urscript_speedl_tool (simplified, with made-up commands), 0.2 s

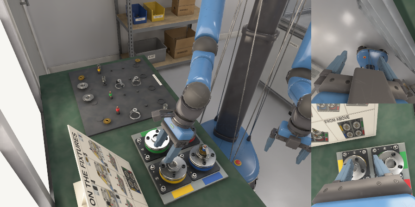R 40 609 456, -38 91 -19, -44 0 90, 60. L 463 658 492, 0 100 0, -87 0 49, 94. Base. Camera 704, 2 66 75, 100 -2 0

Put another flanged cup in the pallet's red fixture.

right: speedl(in_tool([0.077, 0.257, 0.029, -0.06, 0.00, 0.14]), a=5)
right: rq_move(85)
left: speedl(in_tool([0.000, 0.000, 0.000, 0.00, 0.00, 0.00]), a=5)
left: rq_move(0)
set_base([0.000, 0.000, 0.00])
